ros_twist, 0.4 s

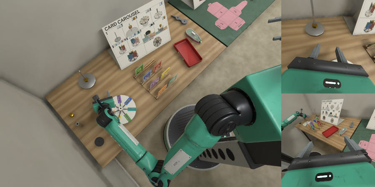R 400 -343 1037, 34 87 -35, 92 -39 -5, 110. L 411 640 836, 82 -1 -58, -1 -100 0, 53. Base. Camera 44 526 1767, 31 -10 -95, -32 -95 0

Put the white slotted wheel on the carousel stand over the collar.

right_twist: {linear: {x: 0.000, y: -0.001, z: 0.000}, angular: {x: 0.00, y: 0.00, z: 0.00}}
right_gripper: {position: 0.110}
left_twist: {linear: {x: -0.196, y: -0.135, z: 0.008}, angular: {x: 0.00, y: 0.03, z: -0.19}}
left_gripper: {position: 0.055}
cmd_vel: {linear: {x: 0.000, y: 0.000}, angular: {z: 0.000}}
